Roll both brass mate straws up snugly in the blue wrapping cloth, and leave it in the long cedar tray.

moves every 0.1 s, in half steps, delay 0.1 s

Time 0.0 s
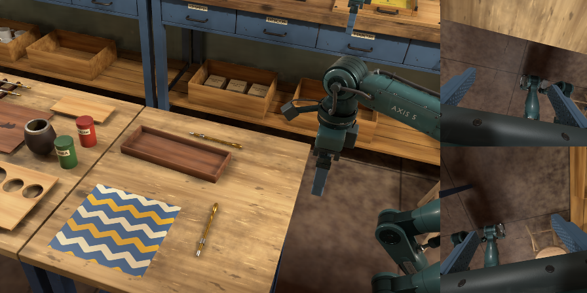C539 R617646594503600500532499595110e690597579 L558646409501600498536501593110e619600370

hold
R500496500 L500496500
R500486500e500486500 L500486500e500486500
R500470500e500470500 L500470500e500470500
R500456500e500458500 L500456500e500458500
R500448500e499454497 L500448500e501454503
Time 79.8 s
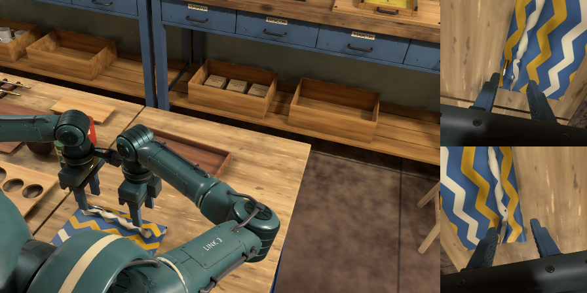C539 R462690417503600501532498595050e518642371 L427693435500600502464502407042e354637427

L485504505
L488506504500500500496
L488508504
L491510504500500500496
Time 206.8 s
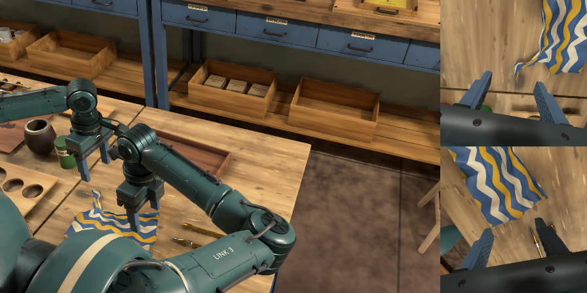C539 R464682407503600502548497588063e523642365 L429685453499600501449500414064e359633428

R481500485503526502500 L515502495500524500504
R478502486503528502500 L519502493500526500500
R476504489503528502500 L520502491498526499500
R475504491503530502500 L518502490498526499500
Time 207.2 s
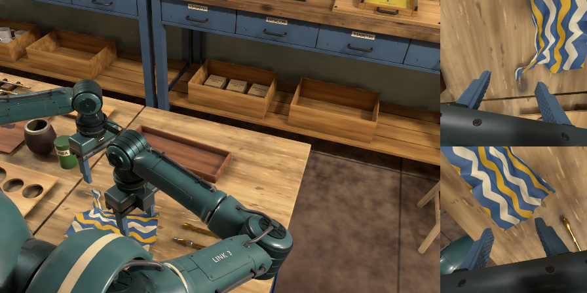C539 R459682404502600504565495576063e522645364 L433686452499600501435500424068e362633428

R474504493503530502500 L519504488498528499500
R473504495503532502500 L519506488498528499500e513494501
R472504496506532502504e484510511 L520506487498530499500
R471506498506532502500e487498513 L519506486498530499505
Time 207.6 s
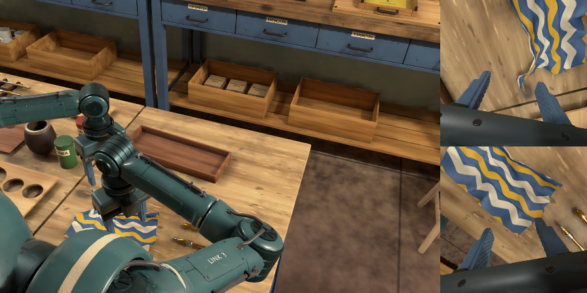C539 R452683404502600507580495559063e519648366 L438686450500600499421500439068e365633428

R471506501503532502500e488490516 L518508483498530499503
R472508503503534502500e483498515 L518508483498530499500
R472510503505534503500 L518510483498530499500
R473510505505532503500 L516508482498528499500
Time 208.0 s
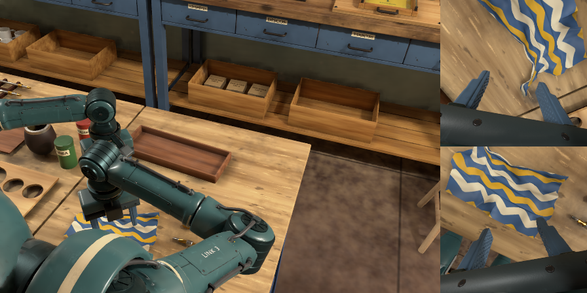C539 R445685405503599510592494538067e516647369 L442688446500600498409499458071e369633428

R475510506503532502500 L515508481498528499503
R477510507503532502500 L515510481498528499500
R478510505504530500500 L513512482498528499503
R482512505506530502500 L511512483500528500500
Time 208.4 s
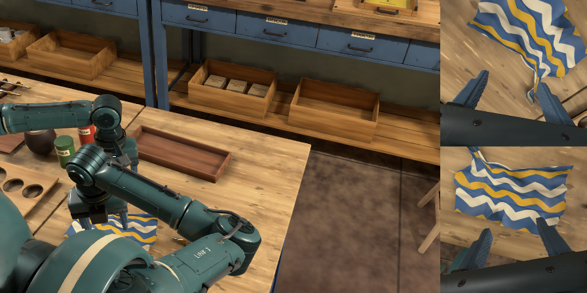C539 R439687407503599512599495515067e510651370 L446690442500600497403500478076e371634428

R482512505505530503504 L508512484500528500500
R485512505503528502500 L505512484498526499500
R485510505503526502500 L504512486498524499503
R491512504503526502500 L501512487498522499500
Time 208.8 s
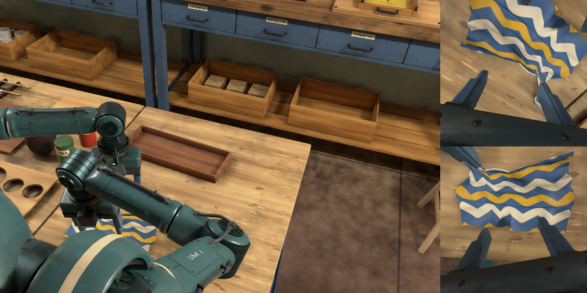C539 R435689409505599514600496494071e506654371 L448693439500600496400500497079e373635427

R493512503504524500500 L503510488498522499500
R496512502504522500500 L501510491498520499500
R496510502502520501503 L501512491500518500500
R499510502502518501500 L498512492500516500500
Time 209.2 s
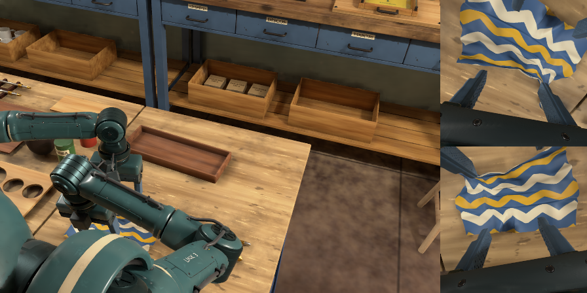C539 R434692411507598516597497477071e503657371 L449695436500600495401501512078e374636427

R499508502502516501495 L500508493498514499504
R500506500502510501500 L499504497498508499500
L498502499500504500500
R500500500 L500500500502500501497
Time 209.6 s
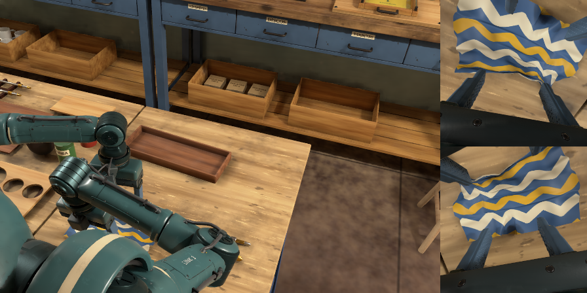C539 R434693412508598516595498468069e501659370 L449697435500600494402501521082e374637427

L500500500
L500500500500500500500
hold
hold
L498500503
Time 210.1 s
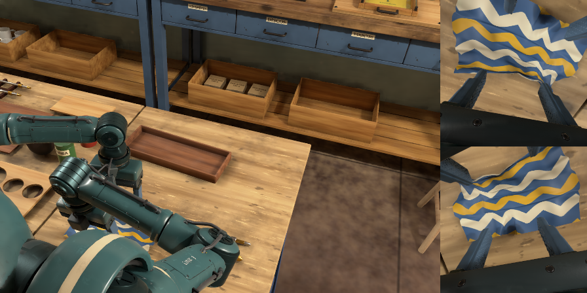C539 R434693412508598516595498468069e502659370 L449697435500600495402501521079e374637427

R497502501 L495502504501502498500
R497506501 L494502506503504499500
R497508501 L491504506503504499500
R500508500 L491506506503506499500
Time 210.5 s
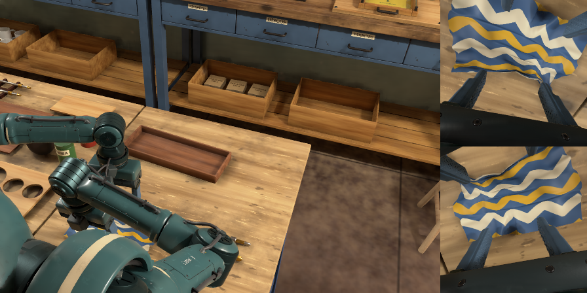C539 R433694412508598516595498468069e501659370 L448697436500600496403501523079e373637427

R500508500500500500504 L491508506503506499503
R500510500 L494508506503506499500
R500510500500500500497 L494508506503506499497
R500510500 L494510506503506499500
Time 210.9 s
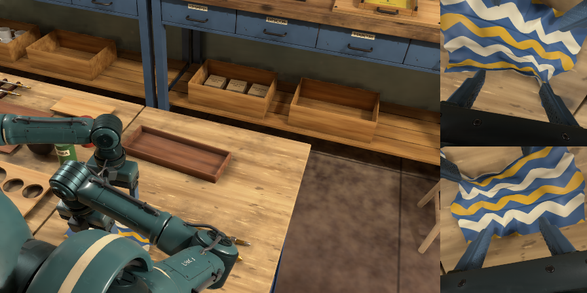C539 R433696412508598516595498468073e501660369 L446698437500600498404501527082e371637427

R500510500 L494512506503506499500
R499510502 L495512504
R499510502 L496514502503504499500
R498510499 L499514502503506499500
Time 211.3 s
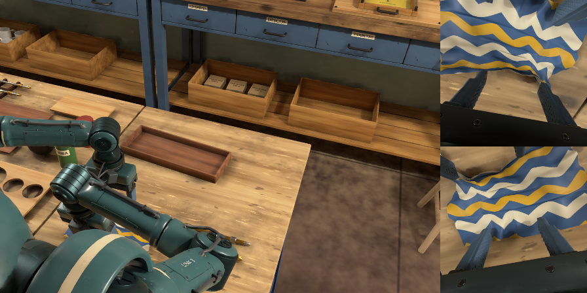C539 R433698412508598516595498468070e501661369 L445701438501600499405501530078e370638427

R498510499 L500512500503506499500
R500510500e502496501 L500510500
R500508500 L499510502501502498500
L499506502500502500497
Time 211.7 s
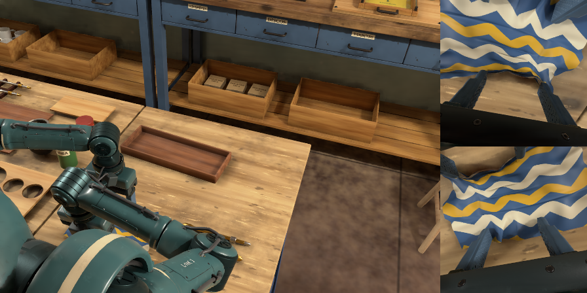C539 R433700412508598516595498468070e501661368 L445703438501600501406501533078e369639426

L500502500500502500509
R500500500 L502500501500500500490
hold
L500500500
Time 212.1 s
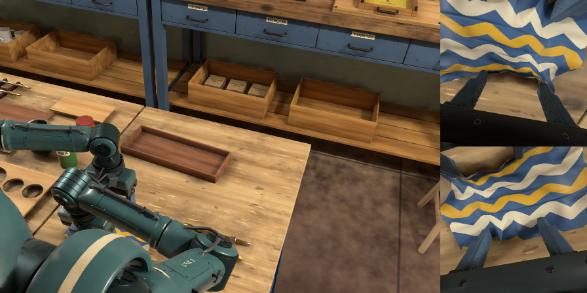C539 R433700412508598516595498468070e501661368 L445704438501600501406501534073e369639426

L501500498500500500509
hold
L500500500
hold
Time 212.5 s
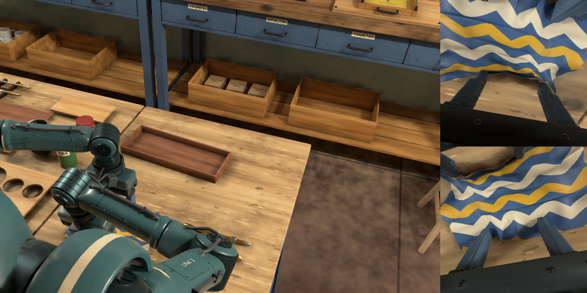C539 R433700412508598516595498468070e501661368 L445704438501600501406501534077e369639426

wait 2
R500502500 L500502500
R500506500 L500506500
R502508501 L500508500
R502508501 L500508500
hold
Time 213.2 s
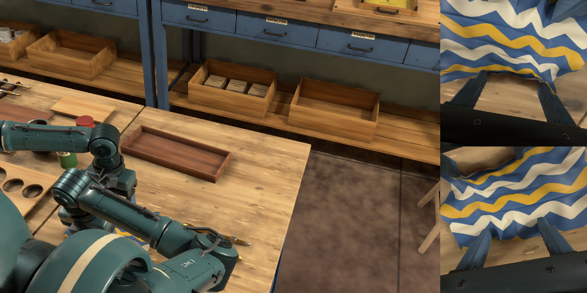C539 R433700412507598516595498468070e501661368 L445704438502600501406501534077e369639426

hold
hold
R502506501500500500503 L500508500502500501505
L502508504
R500506500500500500503 L503508507499500502503
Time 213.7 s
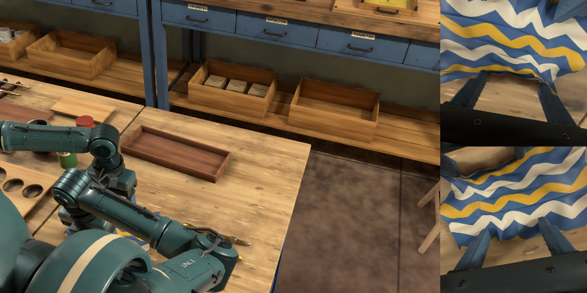C539 R433700412507598516595498468073e501661368 L445704438502600502406501534081e369639426

L504508509
L505506510
R502508501 L504506512502500501500
R502508501498500499505 L504506512502502501503
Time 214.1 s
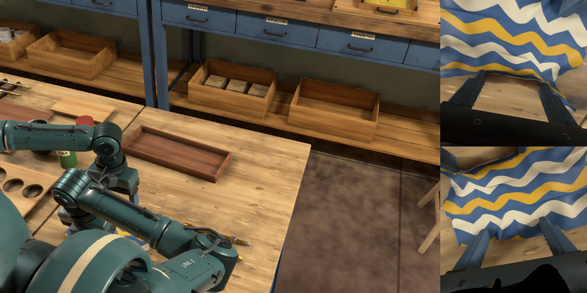C539 R433700412507598517595498468076e501661368 L446704440502600501406501534080e371639426

R502506501 L504506512
R500506500500500500503 L504508512502500501504
L505508510
L505506510
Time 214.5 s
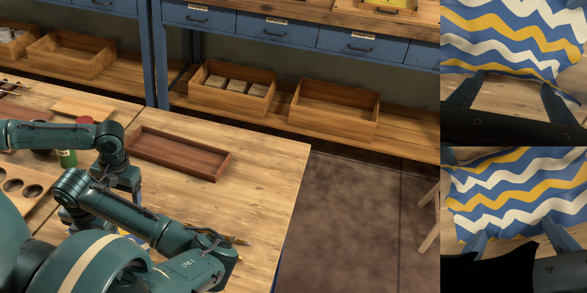C539 R433700412507598517595498468084e501661368 L447704442502600501406501535084e372639426

L504506512
R500508500498500499505 L504506512499500502504
L504508512
L505508510
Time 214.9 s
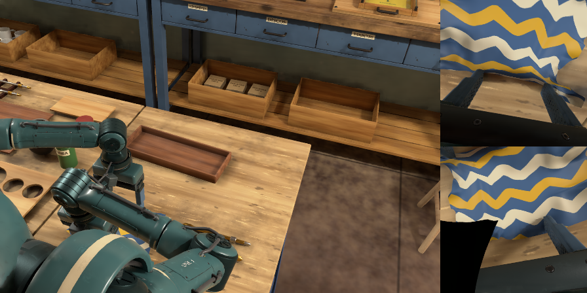C539 R433700412508598517595498468088e501661368 L449704444502600501406501535088e374639426

R501506498 L505506510502500501500
R501506498500500500505 L504506512502500501504
R501508498 L504508512
R503508499498500499503 L505508510
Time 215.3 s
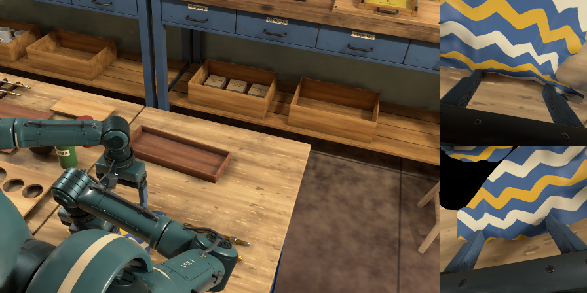C539 R433700412507598517595498468093e501661368 L450704446502600501406501535092e376638426

L505508510
L504508512502500501503
L504508512
R502506501498500499505 L505508510
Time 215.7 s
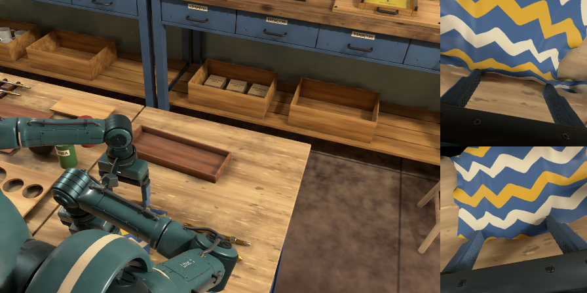C539 R433700412507598517595498468096e501661368 L451704448502600501407501536094e377638425

L505508510
R500508500 L505508510499500502504
L504508512
L507508511
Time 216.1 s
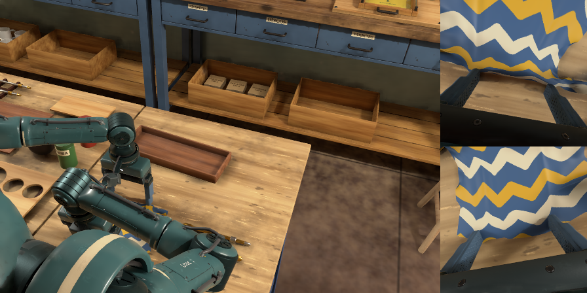C539 R433700412507598516595498468101e501661368 L452704449502600501407501536098e379638425

L506508513502500501500
L504506512
L502508508
R501506498 L500508504502500501505
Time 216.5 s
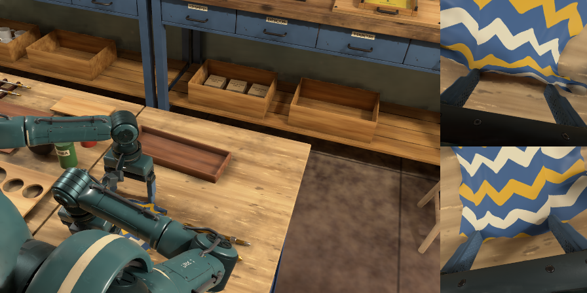C539 R433700412507598516595498468101e501661368 L454704451502600501407501536098e382638425

hold
hold
R500508500 L500508500502498501497
hold
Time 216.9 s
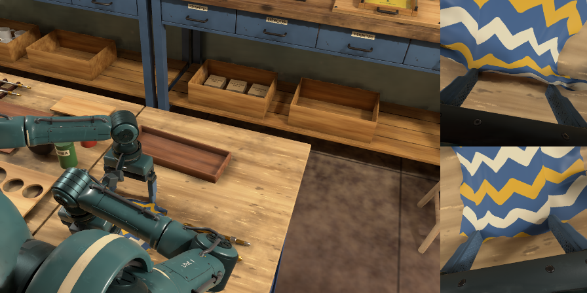C539 R433700412507598516595498468101e501661368 L453704452502600501407501536102e382638425

L499508502
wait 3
R501502498 L499502502
R501496498500500500500 L499496502
R503490499 L498488499
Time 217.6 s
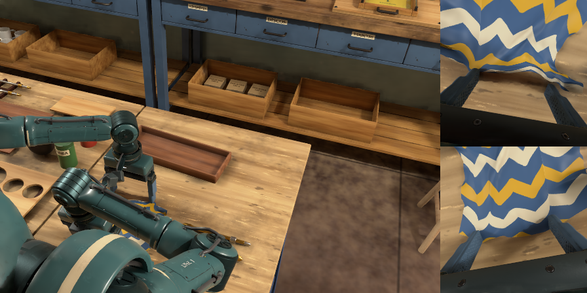C539 R433700412507598516595498468101e501661368 L454704452502600501407501536100e382638425

R502482501 L499480497
R503478502 L498478496
R503476502 L496476495499500502500
R508474503 L494476494
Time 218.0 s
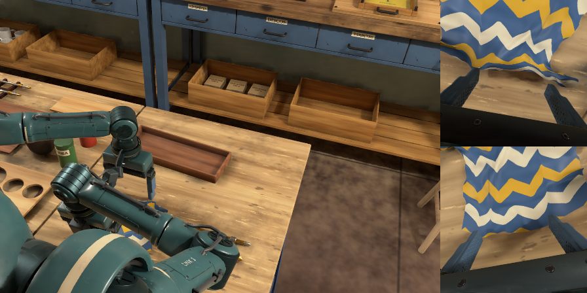C539 R433697412507598516595498468101e502660369 L453700451501600502407501536100e381636425

R507474504 L494474491
R508474505e508482510 L495474490
R510474504e513476513 L496472488
R511474505e516472512 L493474489
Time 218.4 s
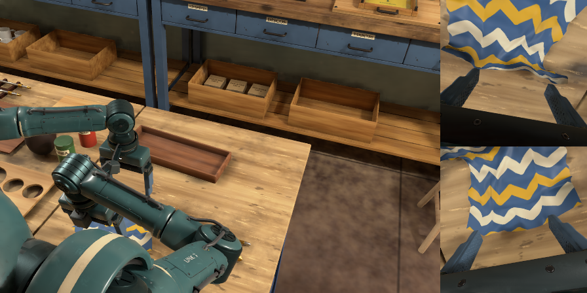C539 R435691413507598517595498468101e503658370 L452695449501600501407501536100e379634426

R511478505e514474511 L491478487
R510480504e514476509 L491480487
R510484504e512478507 L492484490
Re508486505 L496490495
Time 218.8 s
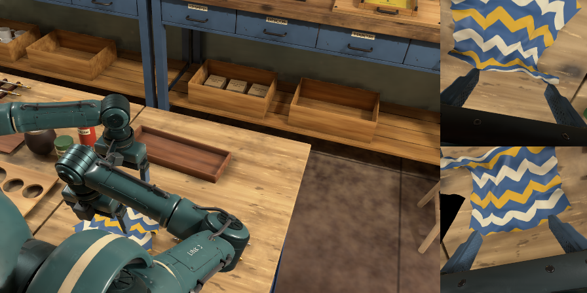C539 R437686414507598516595498468101e506652373 L450690446501600501407501536100e376632427

hold
hold
hold
R509498496500494500503 L494500501500496500500
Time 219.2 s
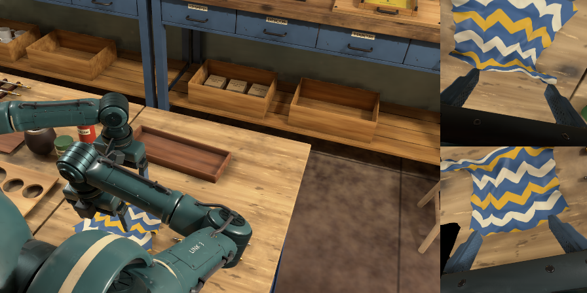C539 R438686414507598516595498468101e507650373 L450689446501600501407500536100e375632428

R516498494498486499500 L489500502500492500500
R519500493498482499495 L483498504500488500500
R519500493498480499493 L483498504500486500503
R522500495497478498500 L482498503500482500500
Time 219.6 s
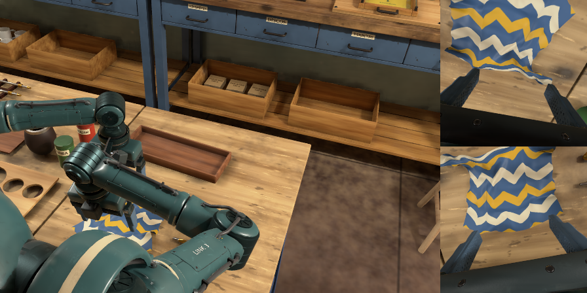C539 R441686412506598516597497477098e510650372 L448689447501600501404501529101e373632428

R525500494497476498500 L483500501500482500495
R525500494497474498500 L483500501500482500500
R525500494497472498496 L481500500500480500495
R524500496497472498500 L483500497500480500500
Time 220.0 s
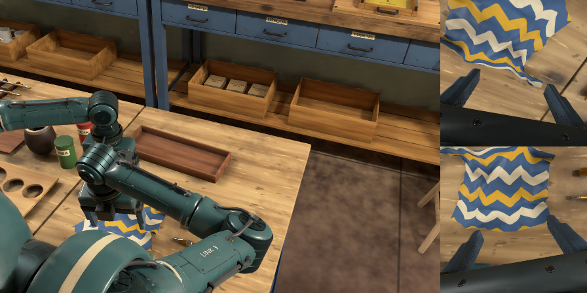C539 R446685410505599515600496496093e515648369 L444689447501600502401501517096e370633428

R524500499497470498500 L482500495500480500500
R526502500497468498500 L481500493500478500500
R526504500497468498496 L482500491500476500500
R525504502497468498500 L483502489500476500500
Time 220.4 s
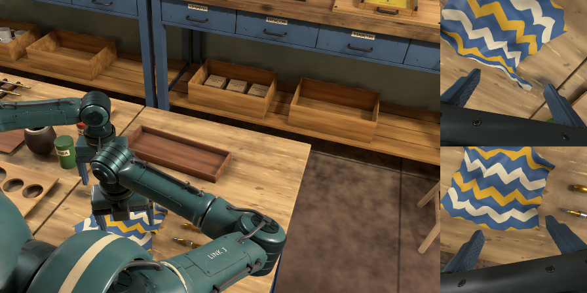C539 R452686409503599514598494518089e520645366 L439689446501600502400501501096e366633428

R522504502495468497497 L486502489500476500503e484498499
R523506505495466497500 L484504488500476500500
R522506507495466497500 L484506488498476499494
R521506508497466498500 L485508486498476499500
